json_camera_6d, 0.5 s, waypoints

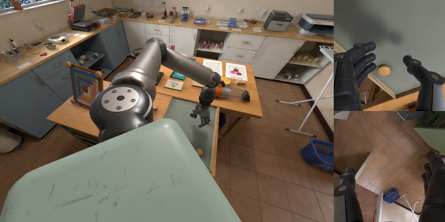R 462 372 74, 0 62 79, -44 -71 55, 126, tips 0 -75 145, 23 74 147, 0 74 147, -23 74 147. L 213 61 775, 2 64 77, -51 -66 56, 51, tips 0 35 145, 23 -33 147, 0 -34 147, -23 -33 147. Base. Head 64 52. Camera 730, 0 -62 -79
{"right": {"position": [0.462, 0.372, 0.074], "rotation": [-0.897, 0.347, -0.273, -0.442, -0.707, 0.553], "gripper": 0.126, "thumb": [0.000, -0.075, 0.145], "index": [0.023, 0.074, 0.147], "middle": [0.000, 0.074, 0.147], "ring": [-0.023, 0.074, 0.147]}, "left": {"position": [0.213, 0.061, 0.775], "rotation": [-0.862, 0.401, -0.311, -0.507, -0.656, 0.559], "gripper": 0.051, "thumb": [0.000, 0.035, 0.145], "index": [0.023, -0.033, 0.147], "middle": [0.000, -0.034, 0.147], "ring": [-0.023, -0.033, 0.147]}, "base": [0.000, 0.000, 0.000], "head": [1.113, 0.906]}

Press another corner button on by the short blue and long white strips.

{"right": {"position": [0.462, 0.372, 0.074], "rotation": [-0.897, 0.348, -0.272, -0.442, -0.707, 0.553], "gripper": 0.126, "thumb": [0.000, -0.075, 0.145], "index": [0.023, 0.074, 0.147], "middle": [0.000, 0.074, 0.147], "ring": [-0.023, 0.074, 0.147]}, "left": {"position": [0.205, 0.187, 0.692], "rotation": [-0.855, 0.409, -0.319, -0.518, -0.651, 0.554], "gripper": 0.050, "thumb": [0.000, 0.036, 0.145], "index": [0.023, -0.033, 0.147], "middle": [0.000, -0.034, 0.147], "ring": [-0.023, -0.033, 0.147]}, "base": [0.000, 0.000, 0.000], "head": [1.112, 0.906]}
